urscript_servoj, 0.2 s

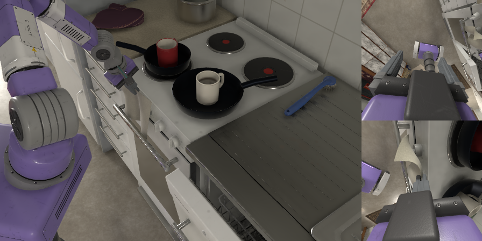R joints -47 70 -62 118 -91 -19 55, 471 -206 928, 30 -23 -93, 74 -55 38, 2. L joints -13 18 -6 99 -20 67 15, 439 190 1178, 0 0 -100, 0 -100 0, 94. Torso joints 321. Camera -465 -574 1723, 71 16 -69, 20 -98 -2
servoj([-0.8203, 1.2203, -1.0741, 2.0574, -1.5956, -0.3243, 0.9673]) # right
rq_move(249) # right
servoj([-0.2213, 0.3070, -0.1126, 1.7296, -0.3419, 1.1694, 0.2587]) # left
rq_move(0) # left
set_torso([0.321])

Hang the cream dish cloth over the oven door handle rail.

servoj([-0.8228, 1.2179, -1.0769, 2.0584, -1.6030, -0.3258, 0.9729]) # right
rq_move(245) # right
servoj([-0.2211, 0.3057, -0.1111, 1.7270, -0.3418, 1.1735, 0.2585]) # left
set_torso([0.315])
